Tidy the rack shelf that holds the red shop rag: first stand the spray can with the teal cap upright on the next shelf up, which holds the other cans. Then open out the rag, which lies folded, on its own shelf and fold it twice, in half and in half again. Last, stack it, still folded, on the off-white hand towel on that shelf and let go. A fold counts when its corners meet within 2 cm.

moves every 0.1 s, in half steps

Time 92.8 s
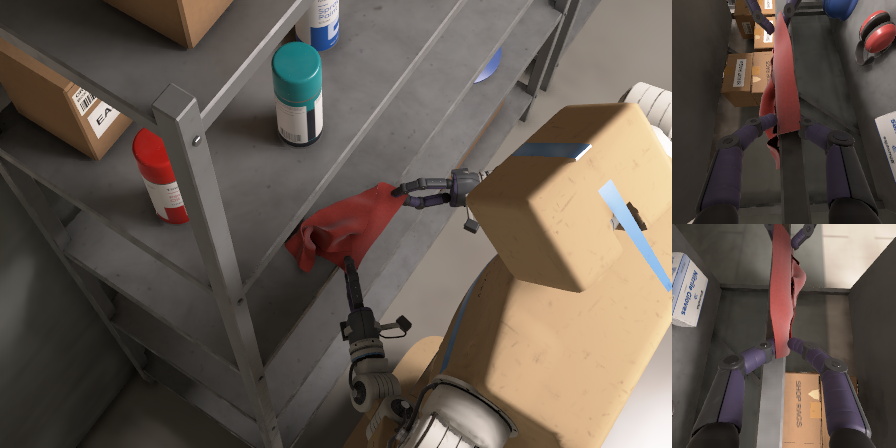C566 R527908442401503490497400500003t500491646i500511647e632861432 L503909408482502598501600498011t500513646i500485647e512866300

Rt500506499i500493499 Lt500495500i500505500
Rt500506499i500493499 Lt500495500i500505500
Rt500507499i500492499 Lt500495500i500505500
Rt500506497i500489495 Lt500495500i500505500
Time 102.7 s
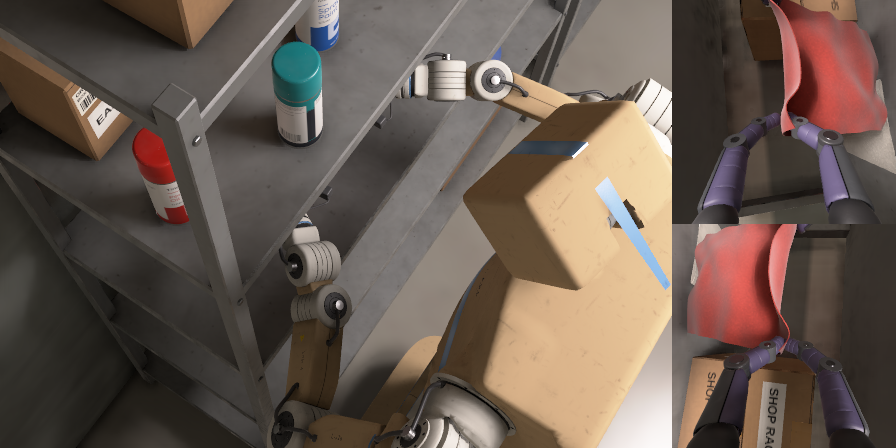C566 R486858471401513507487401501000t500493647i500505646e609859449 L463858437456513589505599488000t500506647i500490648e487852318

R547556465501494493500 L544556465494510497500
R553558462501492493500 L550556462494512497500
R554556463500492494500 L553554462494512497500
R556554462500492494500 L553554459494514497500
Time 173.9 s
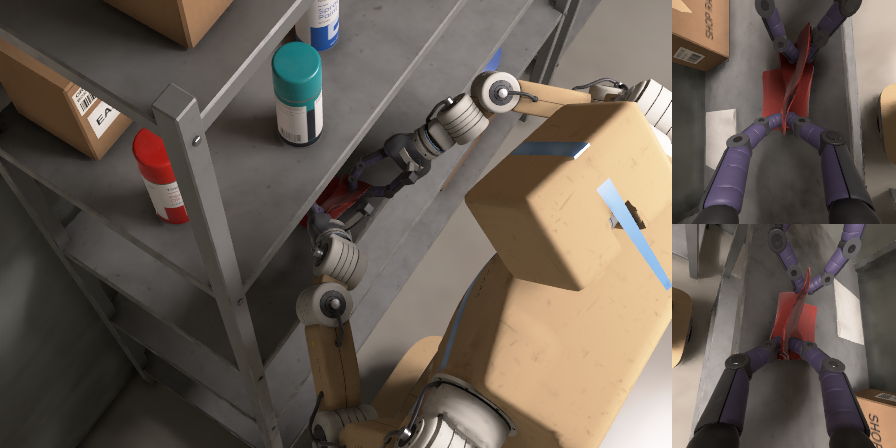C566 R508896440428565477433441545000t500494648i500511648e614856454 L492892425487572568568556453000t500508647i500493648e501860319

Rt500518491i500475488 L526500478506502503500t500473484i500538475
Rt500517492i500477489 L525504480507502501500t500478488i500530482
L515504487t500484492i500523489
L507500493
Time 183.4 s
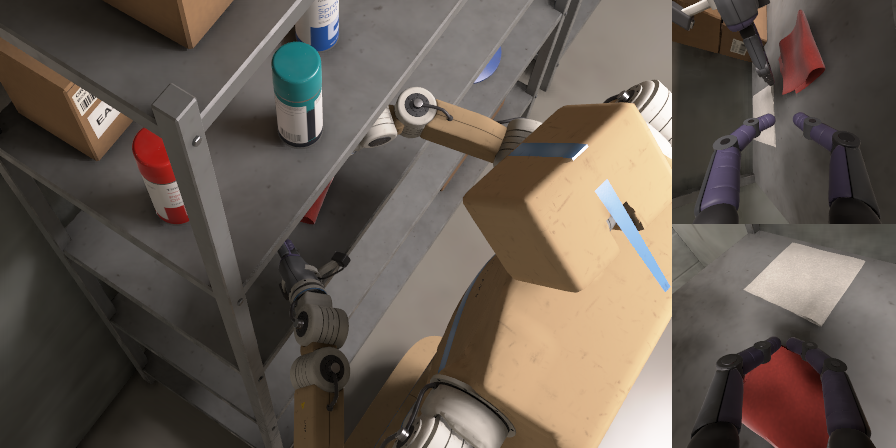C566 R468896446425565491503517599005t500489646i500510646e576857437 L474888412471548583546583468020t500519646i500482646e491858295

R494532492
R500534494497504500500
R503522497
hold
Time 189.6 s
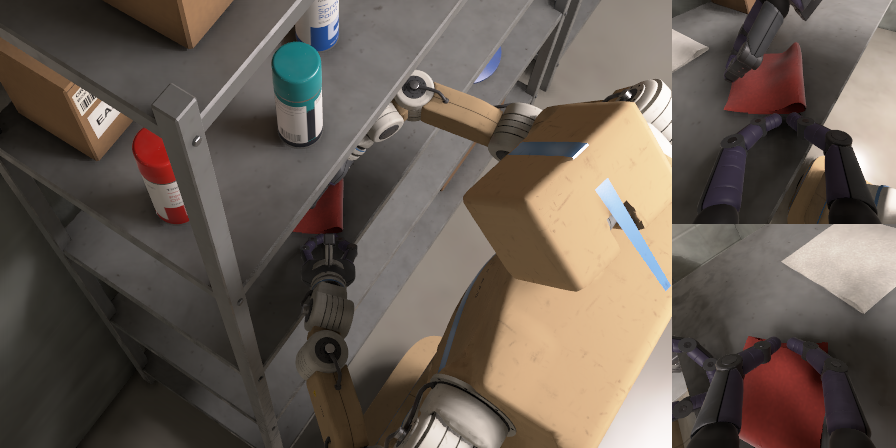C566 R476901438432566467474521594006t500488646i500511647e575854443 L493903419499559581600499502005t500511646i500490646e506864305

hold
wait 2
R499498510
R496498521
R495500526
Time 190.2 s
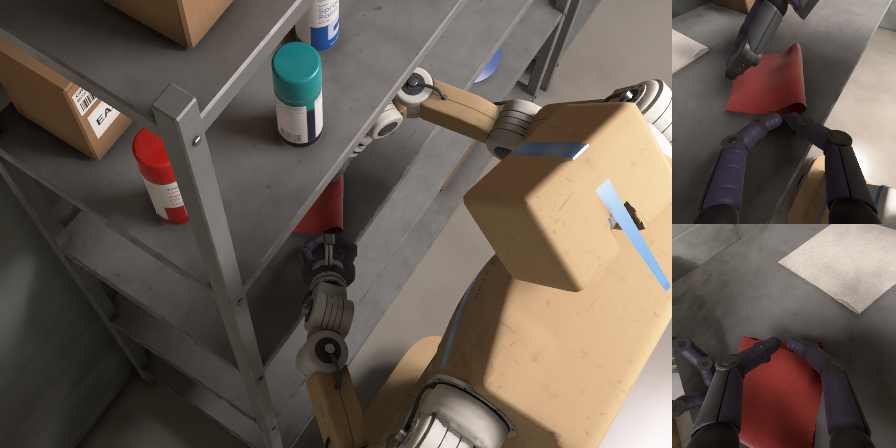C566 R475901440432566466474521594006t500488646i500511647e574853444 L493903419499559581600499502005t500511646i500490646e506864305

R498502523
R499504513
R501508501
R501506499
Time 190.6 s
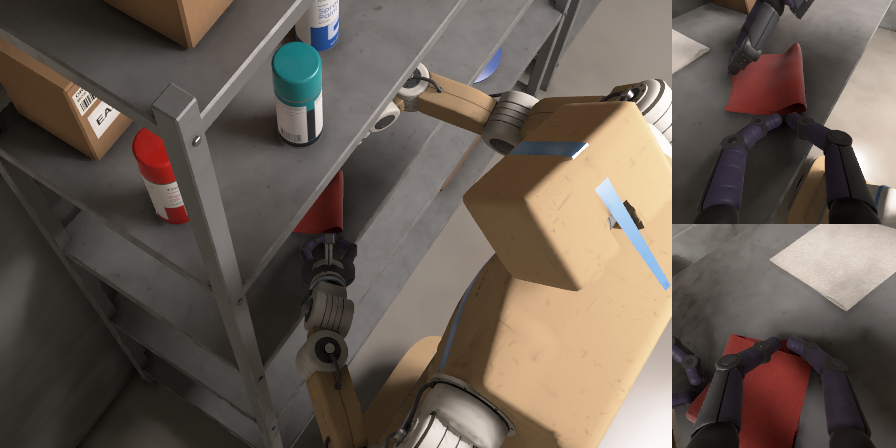C566 R474903444432566466473521594006t500488646i500511647e572851446 L493903419499559581600499502005t500511646i500490646e506864305

hold
hold
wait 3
R503498494
hold
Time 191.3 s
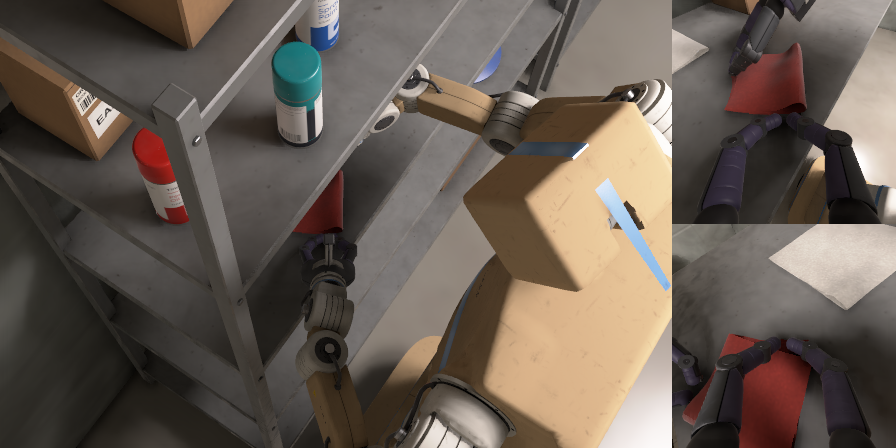C566 R474903444432566467474521594005t500488646i500510646e572851446 L493903419499559581600499502005t500511646i500490646e506864305

hold
R501498499i500501501
hold
Ri500502501
hold
R503500497
Ri500503501
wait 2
L506498503t500496500i500504500
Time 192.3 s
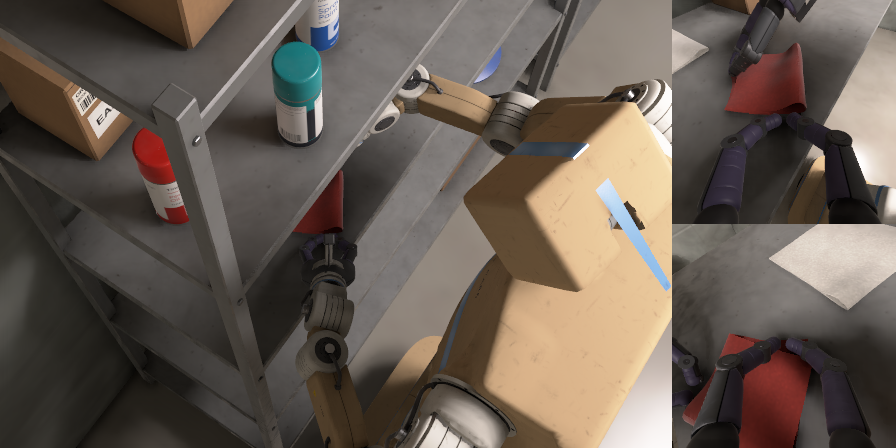C566 R474903444432565467474521594005t500488646i500510646e572851446 L493903419498559581600499502005t500511646i500490646e506864305

L510498510501498501500
Ri500504501 L510498512t500496500i500504500
L507498513t500499500i500501500
L505498513499500501500t500496499i500506498
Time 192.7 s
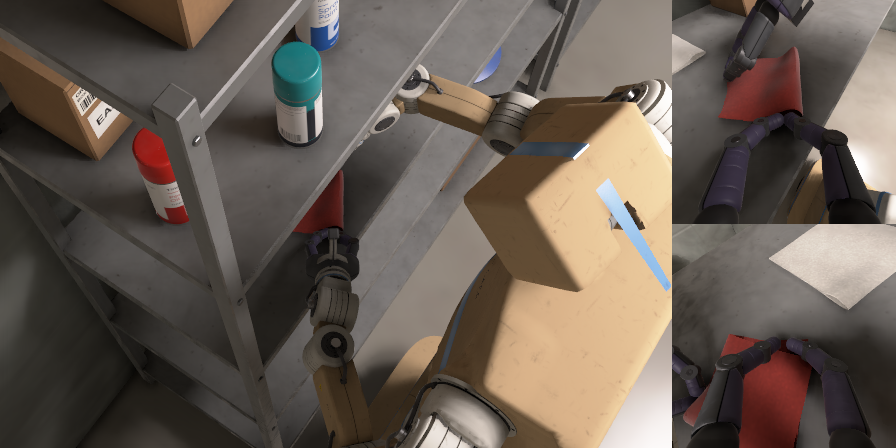C566 R474904444432565467474521594005t500488646i500510646e572851446 L495904422497558581600500503000t500508646i500493647e507864308

L503498514t500493497i500511495
L502498516t500491496i500513494
Ri500504502 L500498514
L502496507
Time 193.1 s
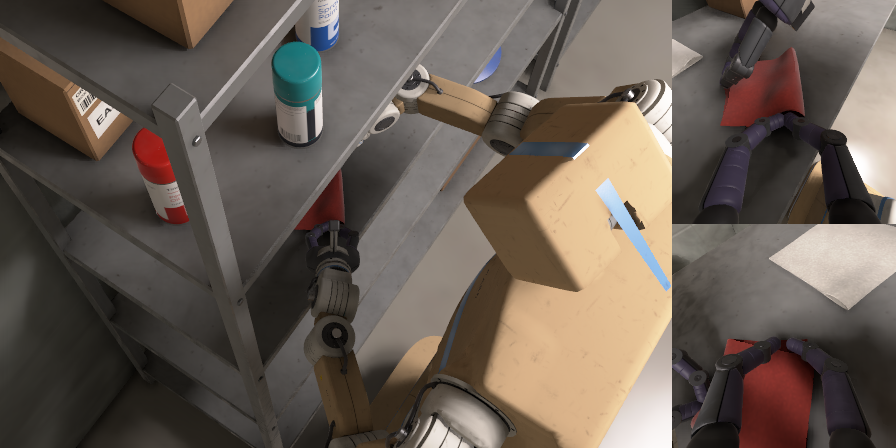C566 R474904444432565467474521594005t500488646i500510646e572851446 L495904425497559581600500503000t500506646i500494646e507863311

hold
hold
L501498499
R501496499i500505502 L500496497
R501484499 L500490489t500499498i500504497
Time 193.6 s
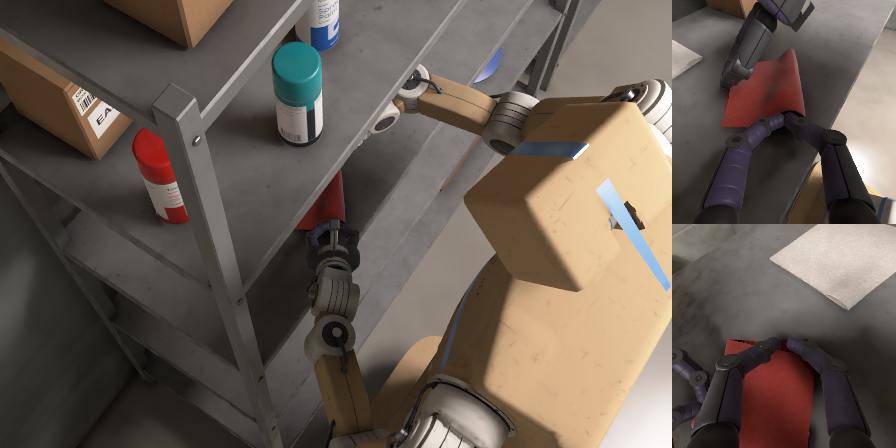C566 R474903444432566466474521594006t500488646i500511647e572851446 L495903425497559581600500503000t500506646i500494646e507863311

R501470501 L501484482t500511500i500490500
R499468510i500499500 L505474489496498502500t500518501i500480501e491498495
R496474521500498500500i500497499 L508468500493496504500t500518501i500480501
R497480533 L507466513490496507500
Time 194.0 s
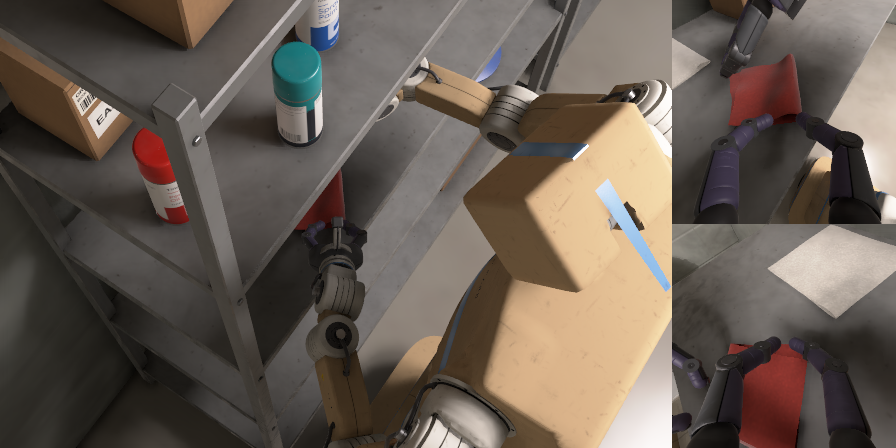C566 R474898446433566466473521594008t500488646i500513648e571849448 L495899423495561579600502505026t500522646i500479646e507863310

R495482540500496500500i500498499 L508468521489496506500i500494500
R495482540 L508480529489496506500
R497484535500496500500 L507490537490494505500
R498490520 L507496539492494506500
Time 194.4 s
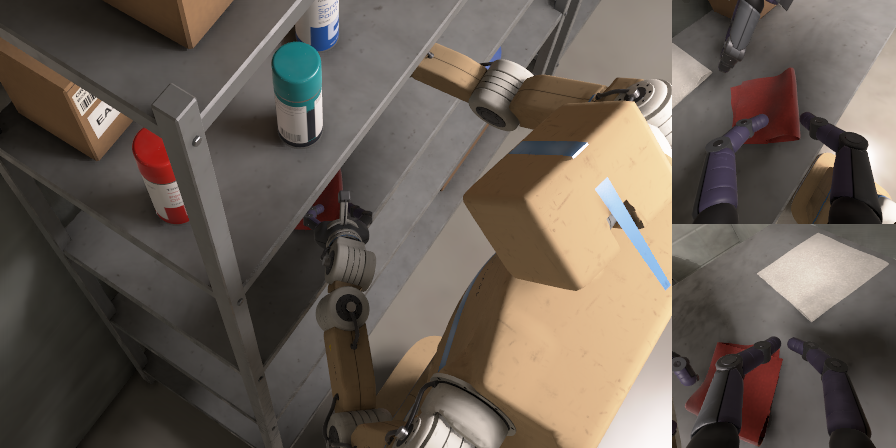C566 R472895456433565464470521593006t500488646i500512647e566841455 L497895431489567573599507508036t500527646i500474646e507862319

Ri500499500 L505496538492496506500
R503494497 L505498532493498504500
L505502527494498503500
L502506518e492484529
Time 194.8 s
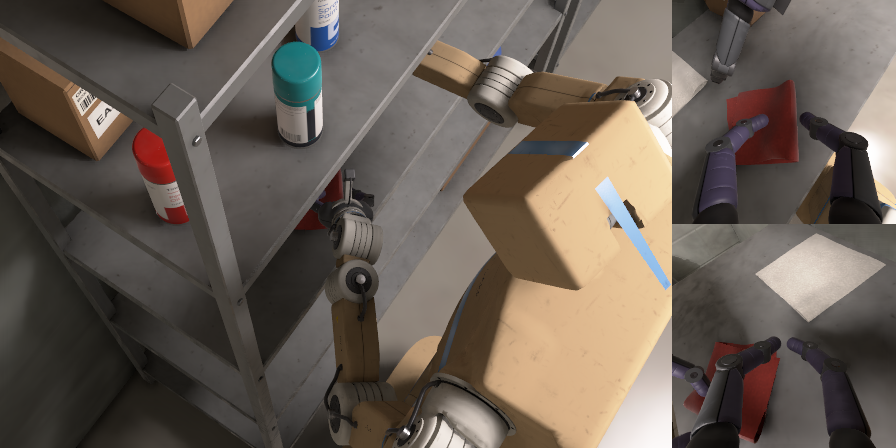C566 R472895457434566464470521593006t500488646i500511647e566839455 L497896438486571570599510509036t500527646i500474646e507858329

L500510511e488488519
L499506504e492494509
hold
hold
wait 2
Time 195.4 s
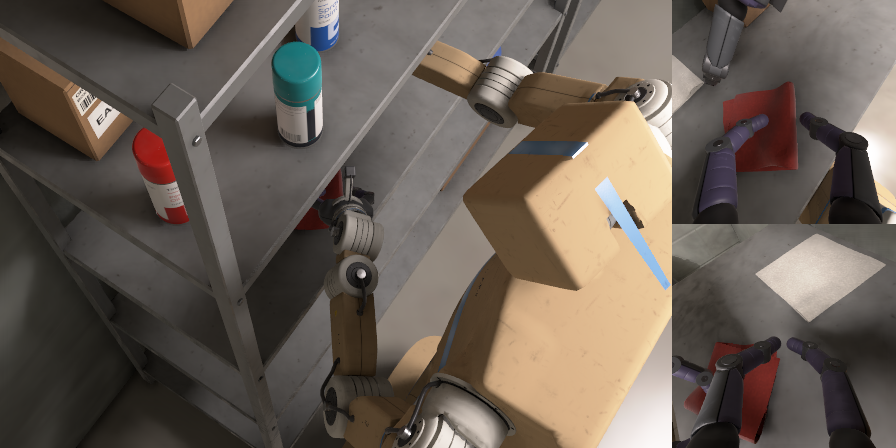C566 R472895457434566464470521593006t500488646i500511647e566839455 L497897440486570570599510510036t500527646i500474646e506857331

R503496494
L500496494
hold
hold
hold
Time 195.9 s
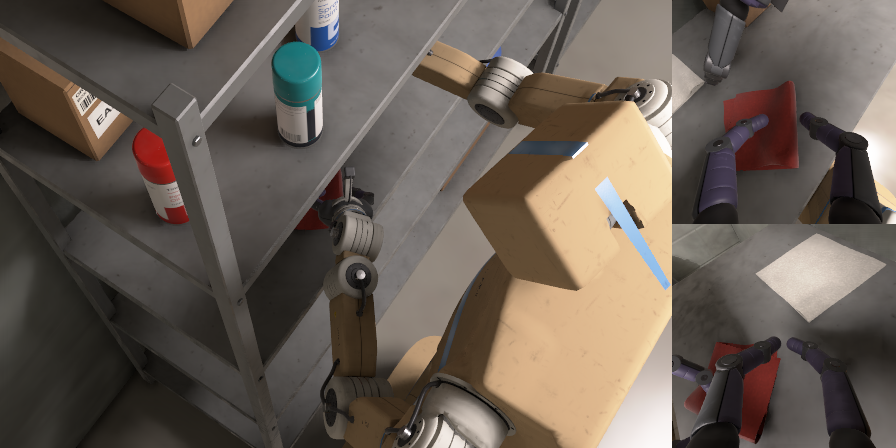C566 R472895456434566464471521593006t500488646i500511647e566840455 L497897439486570569599510510036t500527646i500474646e506857330

L501508499
L501518499
L500522497
L500520497e492494503
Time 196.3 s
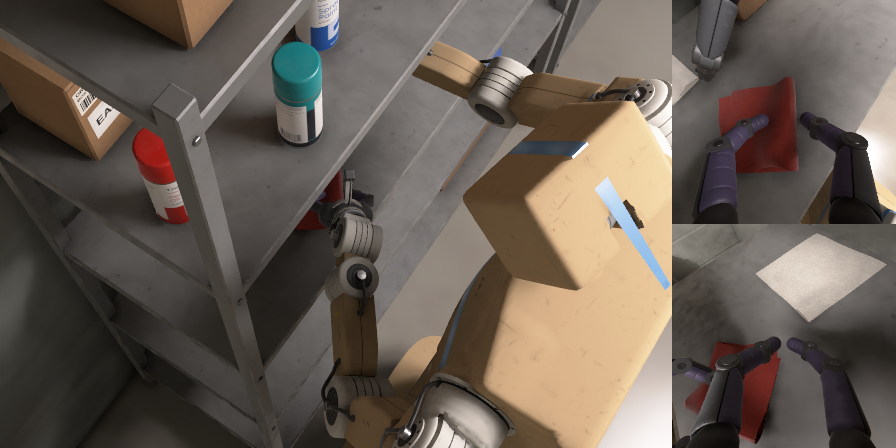C566 R472895456434566464470521593006t500488646i500511647e566840455 L497900440486571569599510510036t500527646i500474646e506857331

L501512496
hold
L501500496
hold
Lt500495500i500505500
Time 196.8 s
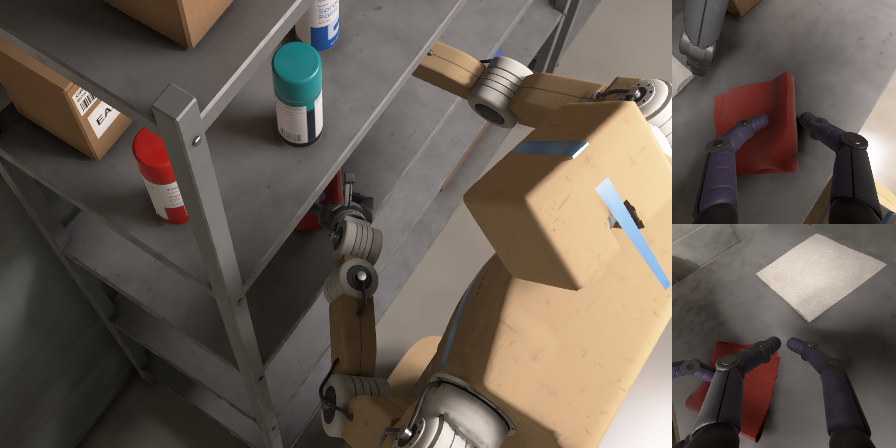C566 R472895456434566464470521593006t500488646i500511647e566840455 L497903440486570570599510510036t500526646i500474646e505856331

Lt500498500i500503500
R501494496 Lt500489497i500516495
Lt500480492i500529488
Lt500474489i500536482
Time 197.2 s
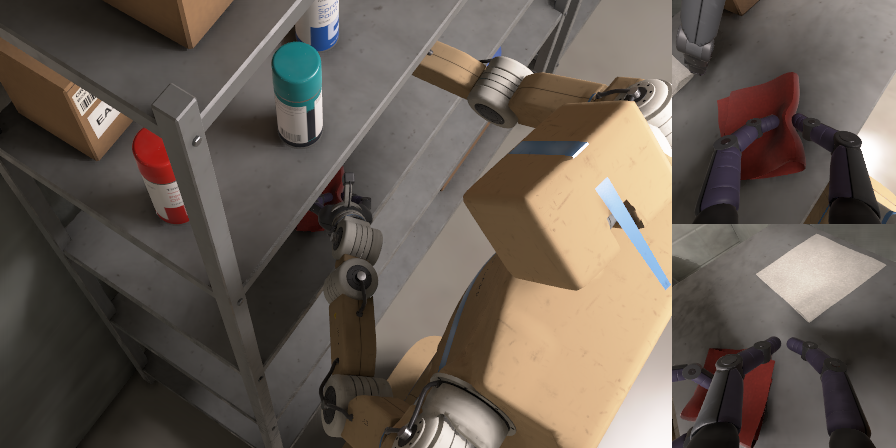C566 R472895456434566464471521593006t500488646i500511647e566840455 L497903440486570570599510510005t500513642i500491641e505856331

Lt500484494i500522491
Lt500490497i500513495
Lt500489497i500514495
hold
Li500512495
Lt500491497i500510496
R506496500 L501494499
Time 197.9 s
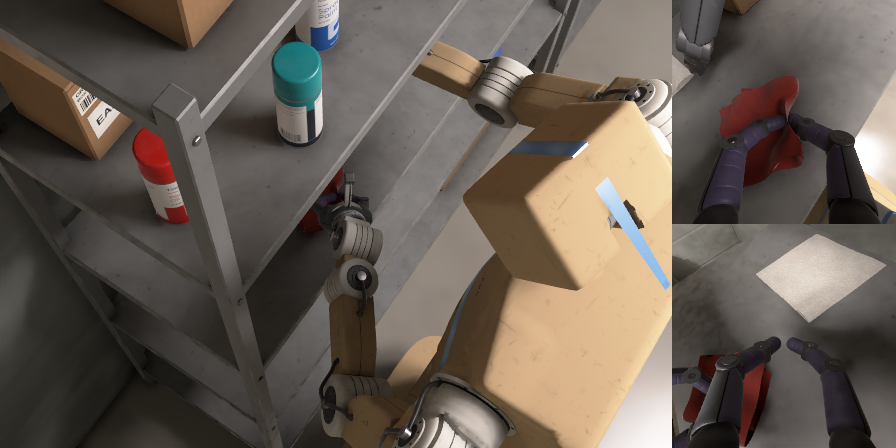C566 R472895456434566464470521593006t500488646i500511647e566840455 L497903440486571569599510510000t500511644i500494642e505856331

R520492516499498507500 L501480499t500484493i500520490
R535488536496498513500 L501464499t500482491i500523487
R544488544495498514500 L503458497t500481490i500525486
R546488541495496514500 L500454497
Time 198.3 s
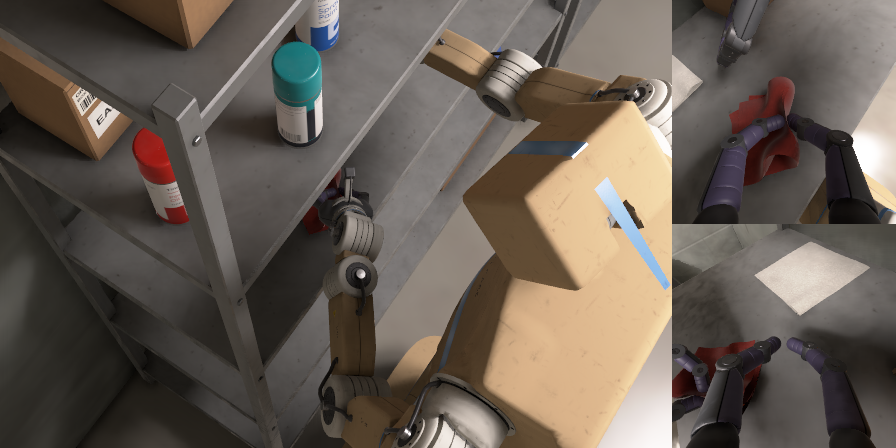C566 R478893464429560462468521592005t500488646i500511647e570840460 L497897440486570570599510510000t500510644i500493643e505856331

R552488530496496513500 L498448496t500480489i500526485
R557490515496496510500 L497442497t500479489i500527484e495494509
R564492508496496510500 L498440496t500479488e488490513
R564492505495498511500 L498442496t500478488i500529483e488486516
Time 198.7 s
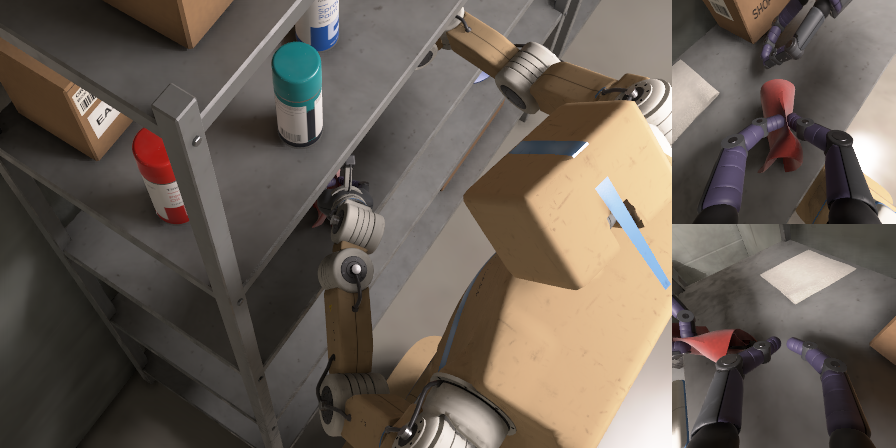C566 R490892469426552458464521591005t500488646i500511647e579842463 L497886440486570570599510510000t500510644i500493643e504856332

R567494505495498511500 L497440497i500529482e489484520
R561494503496498510500e550512509 L497444497e492484520
R538494498499498507500e533504512 L497466497
Re507496507
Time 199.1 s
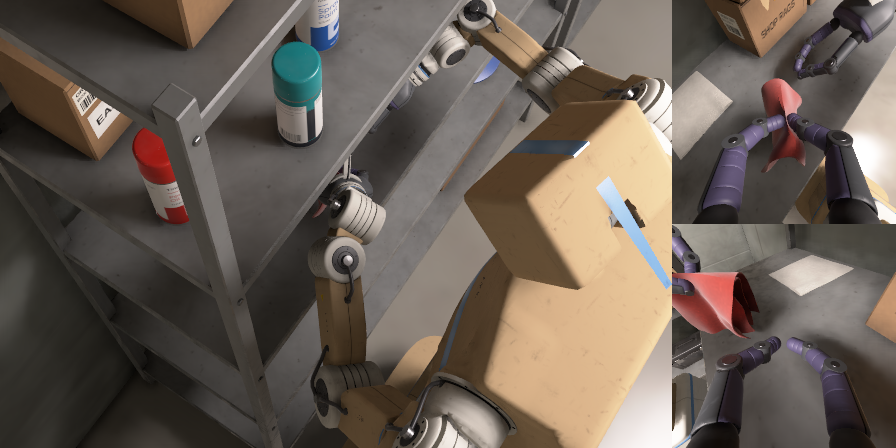C566 R501891471423546456461520590005t500488646i500511647e590846464 L496875439486570570599511510000t500510644i500494643e502853335

hold
hold
hold
hold
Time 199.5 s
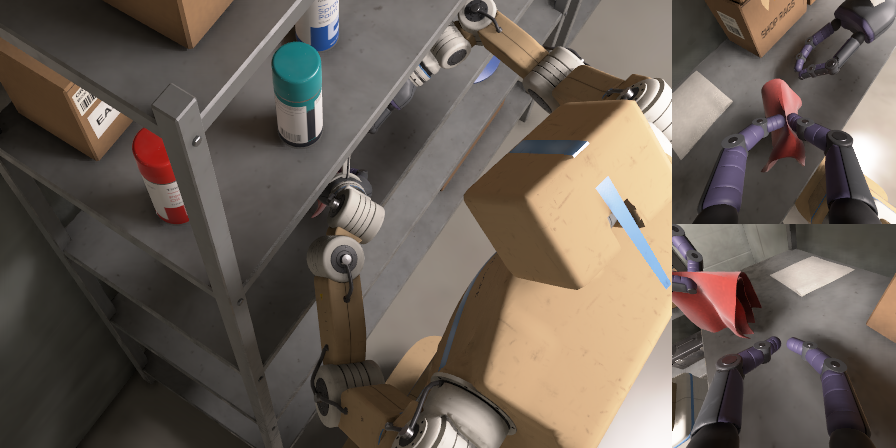C566 R501891471423546456461520590005t500488646i500511647e590846464 L496876439486570570599510510000t500510644i500494643e502853335

hold
hold
R501496496
hold
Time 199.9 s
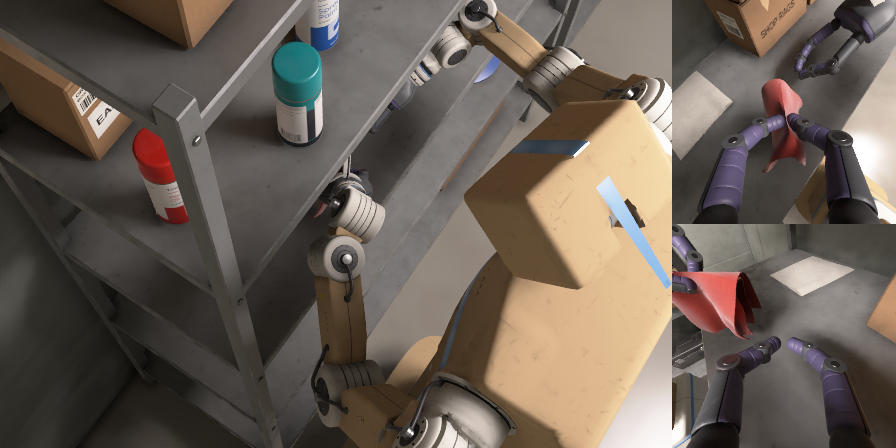C566 R501891471423546456461520590005t500488646i500511647e590846464 L496876440486570570599510510000t500510644i500494643e502853335

hold
hold
hold
hold
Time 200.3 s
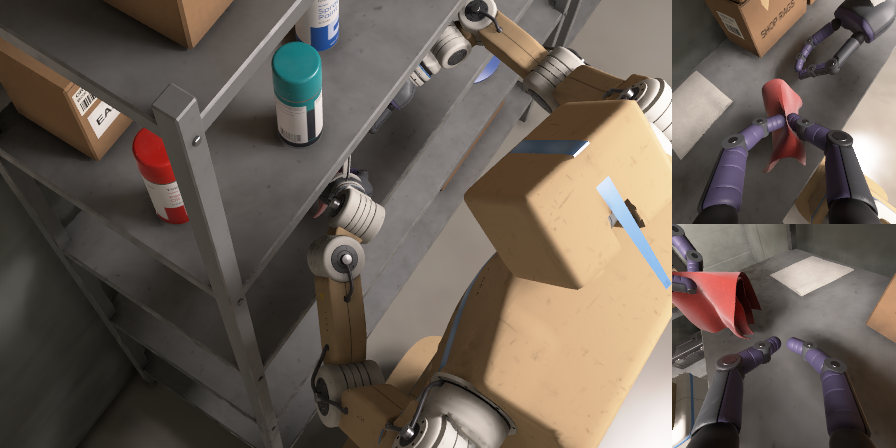C566 R501891471423546456461520590005t500488646i500511647e590846464 L496876440486571569599510510000t500510644i500494643e502853335

L500496497501500501500
L493498502500510511500
L486498506498522523500
L480498509499526527500
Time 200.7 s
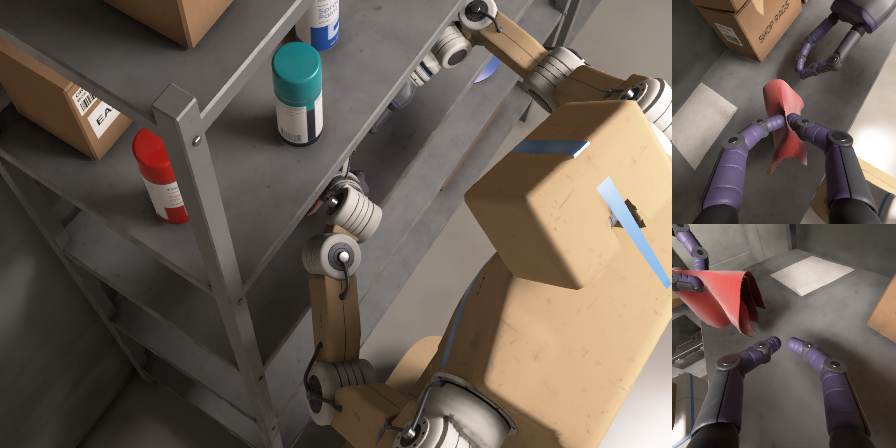C566 R501891471423546456461520590005t500488646i500511647e590846464 L494876441485569571598521499000t500510644i500494643e499851335

L480500509499528527500
L480500509498528528500
L480498509498528528500
L480498509499528527500
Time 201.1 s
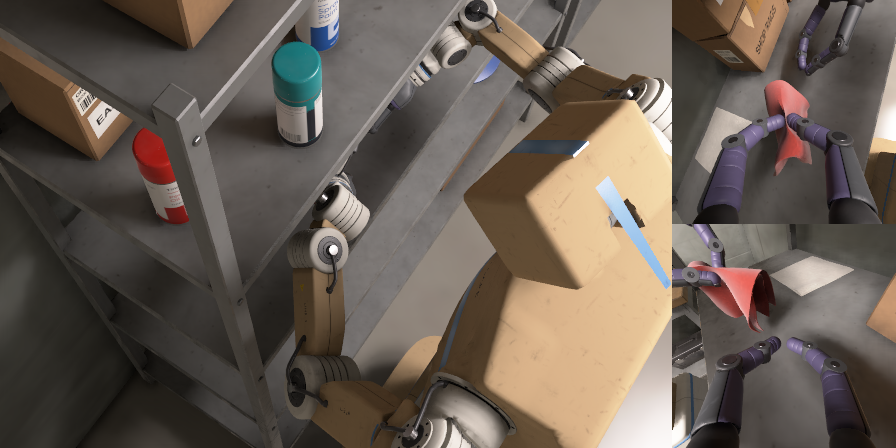C566 R501891471423546456461520590005t500488646i500511647e590846464 L490876444486567573589541479000t500510644i500494643e492847336

L483502506499526527500
L487514502504524528500
L496526499506522528500
L507528490506518522500
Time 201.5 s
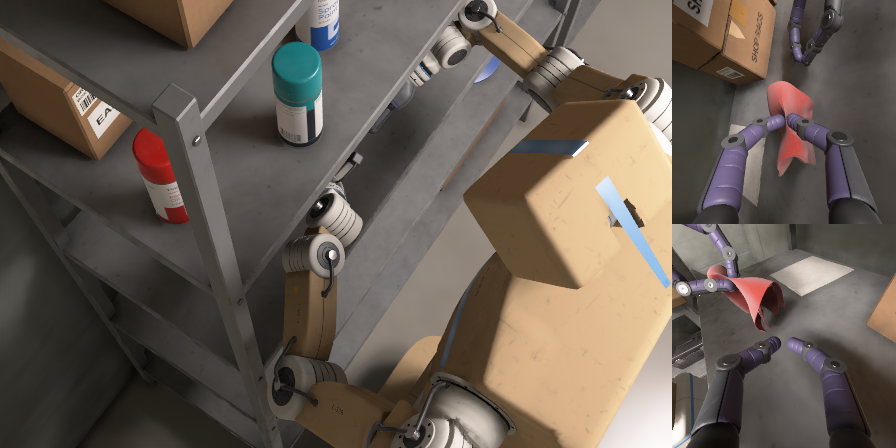C566 R501891471423546456461520590005t500488646i500511647e590846464 L488881445485563577573559466000t500510644i500494643e487844334

L521522481506516514500
L530518477506514508500e491508478
L532516475503510506500
L521508484
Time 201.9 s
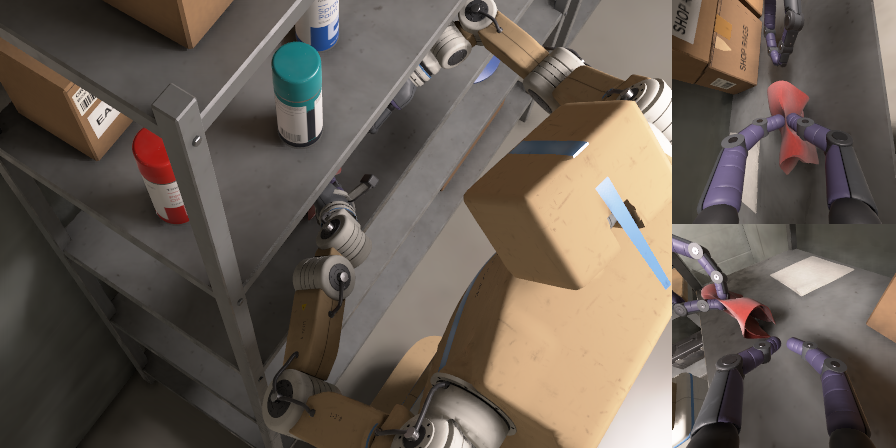C566 R501891471423546456461520590005t500488646i500511647e590846464 L494885441488560579566564462000t500510644i500494643e485846328

L507500493
hold
hold
hold
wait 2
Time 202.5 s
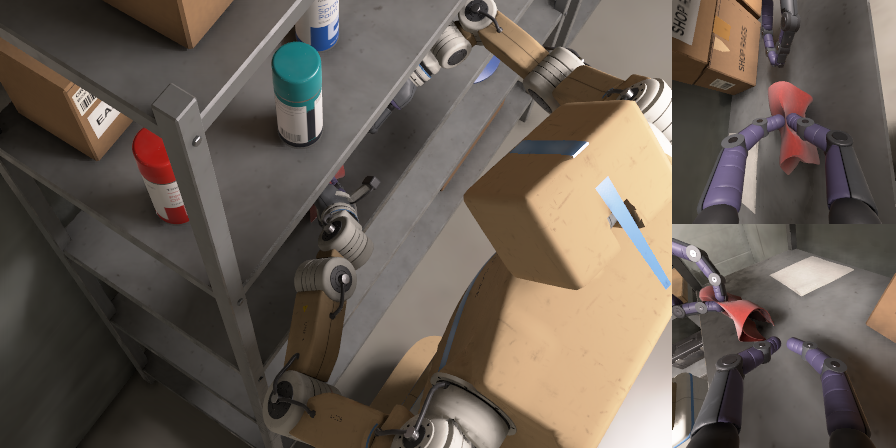C566 R501891471423546456461520590005t500488646i500511647e590846464 L494885441488560579566564462000t500510644i500494643e485847328

hold
hold
L507510490510512501500
L512520481518520504500
L518520473519518507500
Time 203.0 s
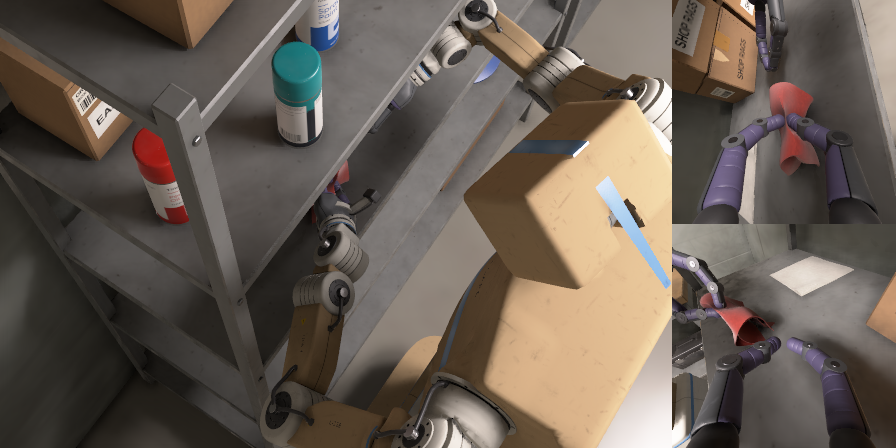C566 R501891471423546456461520590005t500488646i500511647e590846464 L496888439494553585562568461000t500510644i500494643e485848324

L526516470516512509500
L530512471513508512500
L532510469512506514500
L530512471510506512500
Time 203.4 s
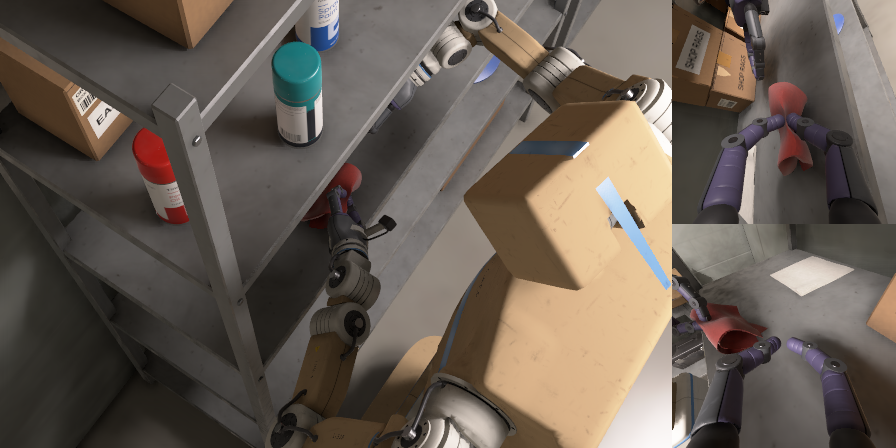C566 R501891471423546456461520590005t500488646i500511647e590846464 L502891433496545589553577464000t500510644i500494643e486852316

L529516472510504512500
L525520474512502514500
L522522474513500515500e521516487
L522524477510500515500
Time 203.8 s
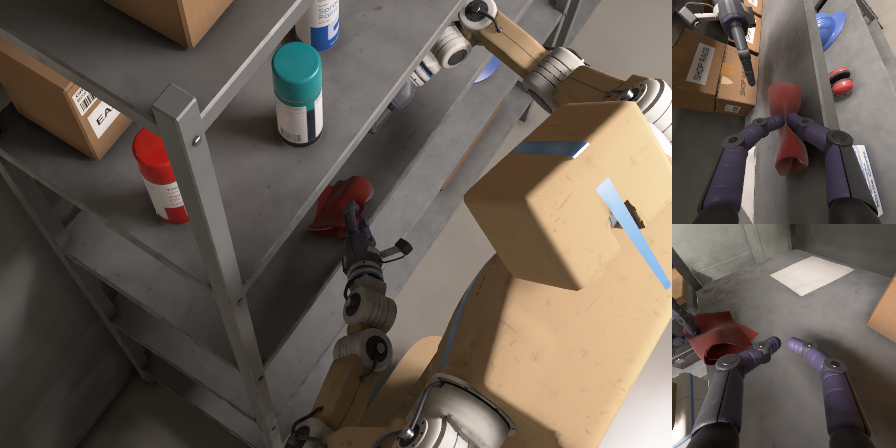C566 R501891471423546456461520590005t500488646i500511647e590846464 L507896428493537593544585470000t500510644i500494643e491856312

L519524480509500514500
L517524485510500512500
L514522488509498511500
L507512493
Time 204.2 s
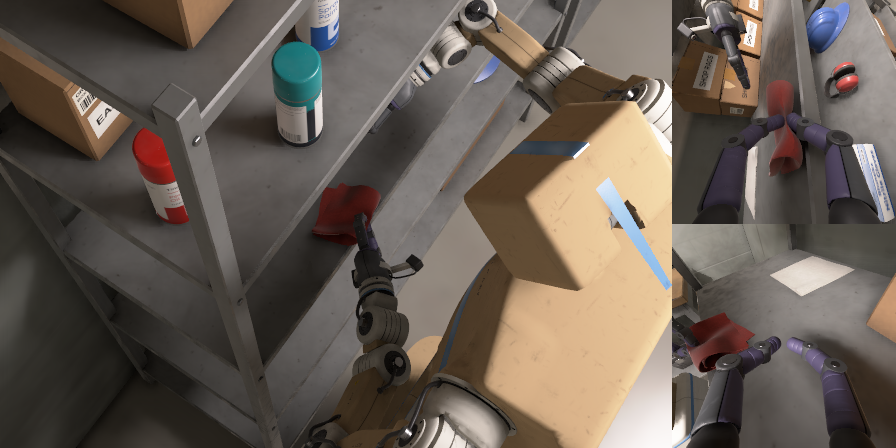C566 R501891471423546456461520590005t500488646i500511647e590846464 L510901426489531595536590475000t500510644i500494643e496859311

L501502496501500501500
hold
L500498497
hold
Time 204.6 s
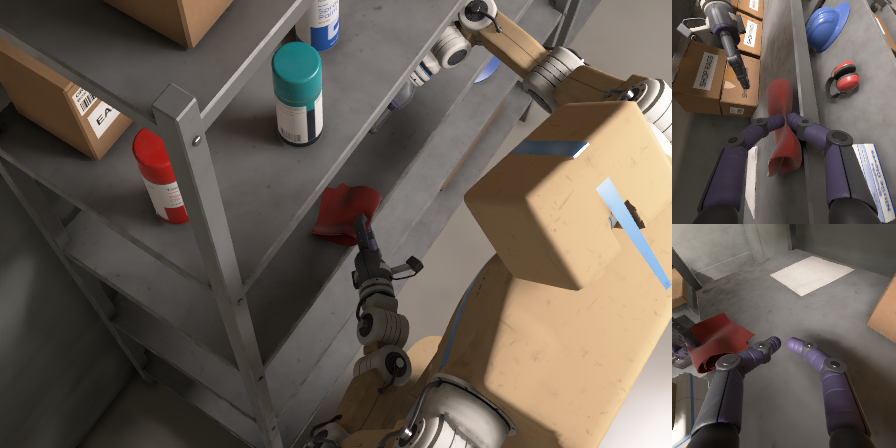C566 R501891471423546456461520590005t500488646i500511647e590846464 L510901426490530595536590475000t500510644i500494643e497860311

L494498503494500492500
L483498509487500482500
L475496515482500475500
L475496515482500472500
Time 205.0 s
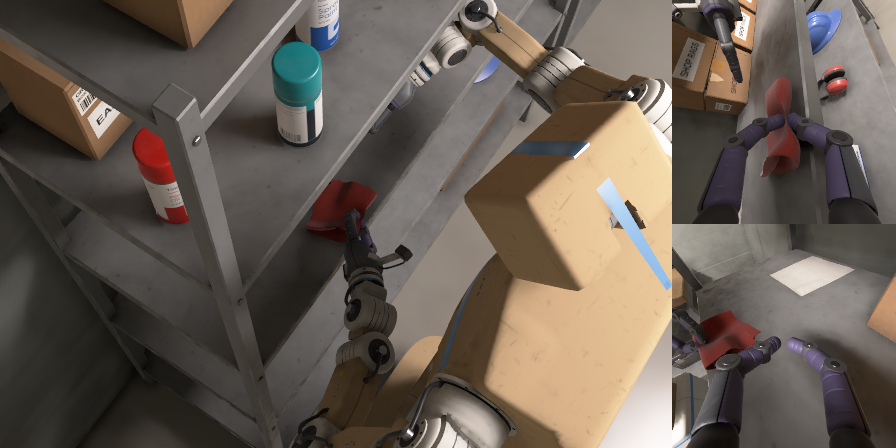C566 R501891471423546456461520590005t500488646i500511647e590846464 L507901428493539592546583468000t500510644i500494643e493857312

L483496509487500482500
L493496502
L500496497499500499500
hold
